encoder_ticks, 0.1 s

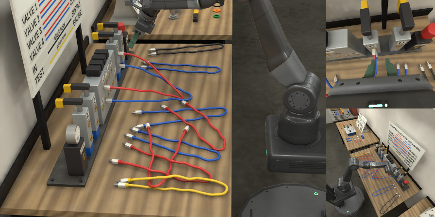R joints 16 36 61 9 54 -18, 700 -216 162, 51 -1 -86, -2 -100 0, 28. Torso joints 324. Base. Camera 302 1563 1025, 14 -83 -54, -99 -13 -5
2226,2462,2740,2151,2657,1847,28,324,0,0,2048

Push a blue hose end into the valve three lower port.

2268,2458,2762,2151,2638,1848,30,324,0,0,2048
